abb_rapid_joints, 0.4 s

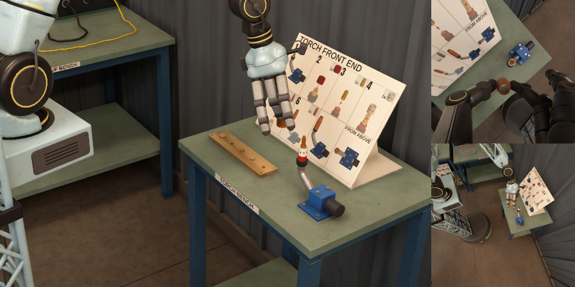R joints -8 29 -32 119 6 21 119, 637 -259 1084, 17 -29 -94, -81 -58 3, 23, tips 0 -24 175, 30 94 176, 0 22 177, -30 96 176. Torso joints 617. Base. Camera -516 -1257 1880, 59 63 -51, 74 -68 1
MoveAbsJ [-7.5,28.5,-31.9,118.7,6.4,21.2,119.2], vmax, fine, tool0;
g_MoveTo 23.2;
Set_thumb [0.0,-24.4,175.1];
Set_index [30.3,93.8,176.1];
Set_middle [0.0,22.0,177.3];
Set_ring [-30.3,95.6,175.7];
Set_torso [617.2];
Set_base [0.0,0.0,0.0];

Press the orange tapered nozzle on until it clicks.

MoveAbsJ [-1.4,28.6,-30.4,116.9,6.1,21.8,115.9], vmax, fine, tool0;
g_MoveTo 8.1;
Set_thumb [0.0,-13.2,171.4];
Set_index [30.3,94.8,176.0];
Set_middle [0.0,4.4,170.7];
Set_ring [-30.3,95.2,175.9];
